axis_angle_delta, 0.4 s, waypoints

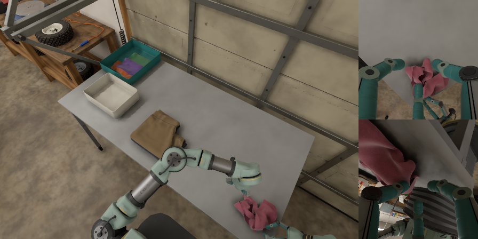R 454 -334 866, -24 74 -63, -95 -31 0, 37, tips 0 -26 147, 23 13 147, -23 13 147. L 533 -107 1000, 18 0 -98, 98 -2 18, 52, tips 0 34 147, 30 -17 147, -29 -17 147. Base. Camera 139 -50 1959, 45 33 -83, 59 -81 0

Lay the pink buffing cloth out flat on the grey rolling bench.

right position: -0.2 1.1 -0.8; rotation: 0.80 0.60 0.01 0.6; gripper: 3.7; thumb: 0.0 0.0 0.0; index: 0.0 0.0 0.0; middle: 0.0 0.0 0.0
left position: 0.0 0.0 0.0; thumb: 0.0 0.0 0.0; index: 0.0 0.0 0.0; middle: 0.0 0.0 0.1
base: 0.0 0.0 0.0
